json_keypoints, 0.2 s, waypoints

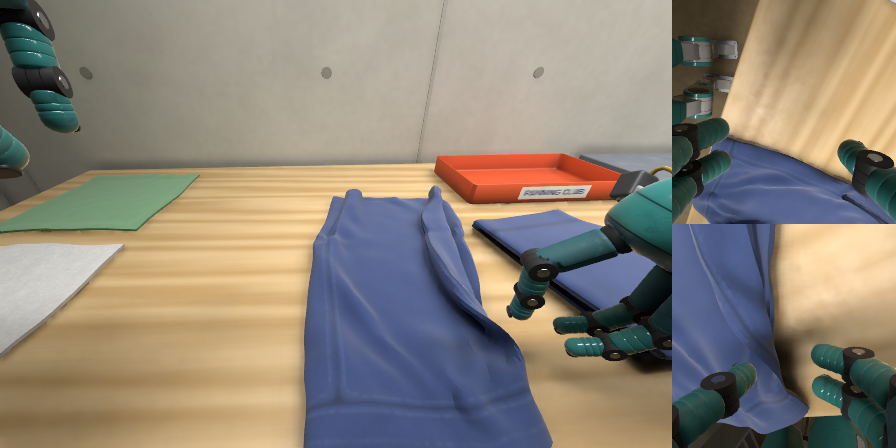R 265 -267 68, 22 30 -93, -53 -76 -37, 35, tips 0 -27 146, 12 25 146, -12 26 147. L 375 76 242, 0 0 -100, 100 5 0, 69, tips 0 44 146, 12 -43 147, -12 -42 146. Base. Head -20 32. Camera 192 -31 265, 80 -29 -53, -34 -94 0
{"right": {"points": [238.8, -303.7, 179.5, 279.8, -246.3, 78.6, 250.4, -288.1, 57.9], "thumb": [0.0, -26.5, 145.6], "index": [11.5, 25.4, 146.4], "middle": [-11.5, 25.9, 146.5]}, "left": {"points": [375.2, 76.2, 362.4, 419.5, 78.3, 242.3, 330.3, 73.8, 242.5], "thumb": [0.0, 43.8, 145.6], "index": [11.5, -42.8, 146.6], "middle": [-11.5, -42.3, 146.4]}, "base": [0.0, 0.0, 0.000], "head": [-0.349, 0.559]}

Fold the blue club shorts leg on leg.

{"right": {"points": [252.7, -296.5, 204.5, 287.7, -247.2, 97.3, 257.4, -290.2, 81.6], "thumb": [0.0, -26.8, 145.1], "index": [11.5, 25.3, 146.5], "middle": [-11.5, 26.4, 146.8]}, "left": {"points": [375.5, 76.2, 362.2, 420.0, 78.4, 242.1, 330.4, 73.8, 242.3], "thumb": [0.0, 43.7, 145.4], "index": [11.5, -42.6, 146.5], "middle": [-11.5, -42.7, 146.4]}, "base": [-0.1, -0.1, 0.000]}
